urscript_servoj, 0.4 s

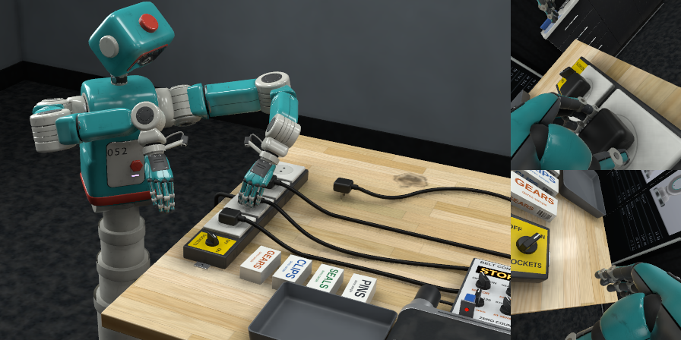R joints 112 14 -85 81 -110 86 -114, 431 6 120, 0 0 -100, 100 0 0, 63, tips 10 -8 81, 14 69 82, 3 70 83, -8 70 80, -19 69 68. L joints -47 110 52 98 130 -57 -32, 355 209 52, -12 -14 -98, -66 75 -2, 29, tips 13 -9 81, 14 -48 83, 3 -48 82, -8 -48 80, -18 -43 72. Torso joints 311. Camera 1873 -362 912, -84 32 -44, 35 94 3
servoj([1.9613, 0.2480, -1.4862, 1.4094, -1.9163, 1.5074, -1.9859]) # right
rq_move(0) # right
set_thumb([0.010, -0.008, 0.081]) # right
set_index([0.014, 0.069, 0.082]) # right
set_middle([0.003, 0.070, 0.083]) # right
set_ring([-0.008, 0.070, 0.080]) # right
set_little([-0.019, 0.069, 0.068]) # right
servoj([-0.8180, 1.9189, 0.9059, 1.7034, 2.2714, -0.9862, -0.5590]) # left
rq_move(136) # left
set_thumb([0.013, -0.009, 0.081]) # left
set_index([0.014, -0.048, 0.083]) # left
set_middle([0.003, -0.048, 0.082]) # left
set_ring([-0.008, -0.048, 0.080]) # left
set_little([-0.018, -0.043, 0.072]) # left
set_torso([0.311])

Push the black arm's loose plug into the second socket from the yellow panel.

servoj([1.9625, 0.2519, -1.4855, 1.4177, -1.9161, 1.5094, -1.9820]) # right
servoj([-0.8012, 1.9162, 0.9024, 1.7170, 2.2642, -1.0000, -0.5370]) # left
rq_move(101) # left
set_thumb([0.013, -0.002, 0.080]) # left
set_index([0.014, -0.054, 0.083]) # left
set_middle([0.003, -0.054, 0.082]) # left
set_ring([-0.008, -0.053, 0.080]) # left
set_little([-0.018, -0.050, 0.072]) # left
